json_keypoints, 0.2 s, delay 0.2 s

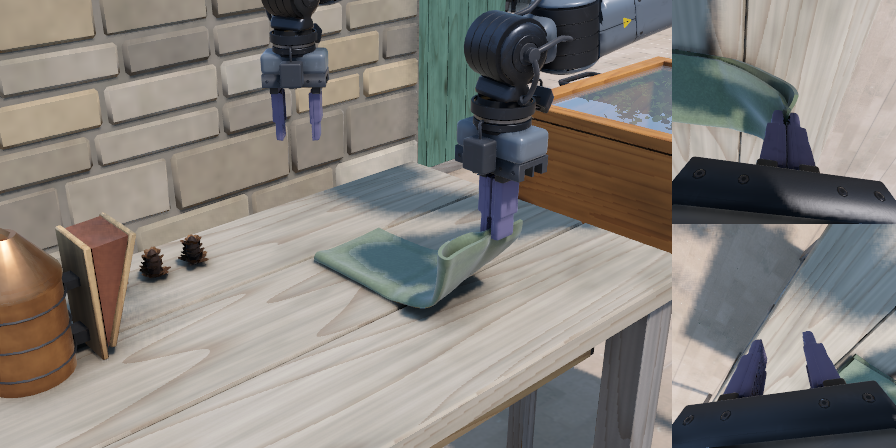R 154 -250 122, 0 0 -100, -64 77 0, 44. L 217 164 109, 0 0 -100, 10 100 0, 5. Base. Camera 965 680 520, -63 -66 -41, -71 70 -3
{"right": {"points": [154.3, -250.4, 241.6, 174.6, -274.3, 121.4, 133.9, -225.4, 121.7]}, "left": {"points": [217.7, 164.6, 228.9, 218.4, 177.0, 108.9, 215.9, 151.7, 108.9]}, "base": [0.0, 0.0, 0.000]}

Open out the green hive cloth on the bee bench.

{"right": {"points": [154.5, -250.6, 241.6, 174.8, -274.5, 121.5, 134.0, -225.6, 121.7]}, "left": {"points": [215.7, 186.5, 168.2, 216.5, 196.6, 48.2, 214.5, 176.7, 48.2]}, "base": [-0.1, 0.0, 0.000]}
